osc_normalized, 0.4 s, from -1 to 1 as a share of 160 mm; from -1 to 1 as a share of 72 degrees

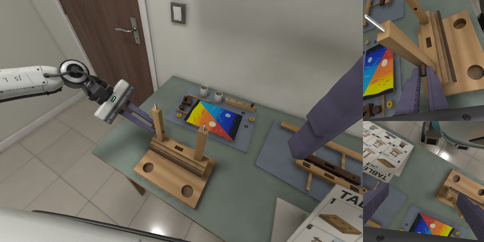R 252 -171 1222, 0 0 -100, 0 100 0, 128. L 442 168 959, 3 -69 -72, -88 32 -34, 13. Base. Head 10 50. Camera 146 13 1364, 63 11 -77, 17 -99 0

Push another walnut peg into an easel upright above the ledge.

[0.000, 0.000, 0.000, 0.000, 0.000, 0.000, -1.00, -0.012, -0.030, 0.001, 0.000, 0.000, 0.000, 1.00, 0.000, 0.000, 0.000, 0.000, 0.000]
